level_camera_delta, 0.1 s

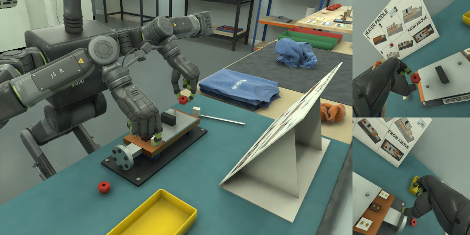R -71 395 585, 0 100 0, 79 0 -61, 41, tips 15 8 124, 15 86 126, 6 44 74, -10 40 66, -22 39 59. L 36 397 815, 0 100 0, -89 0 45, 9, tips 15 -30 124, 16 -63 125, 6 -44 65, -10 -41 58, -21 -40 52. Base. Camera 1375, 1 50 86, 100 -2 0

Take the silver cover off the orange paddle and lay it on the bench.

R516501547500500500501t500500500i500500500m500499500r500501499l500500500 L552499512500513500491t502484495i502517495m500500499r499499498l500500499 B500500500
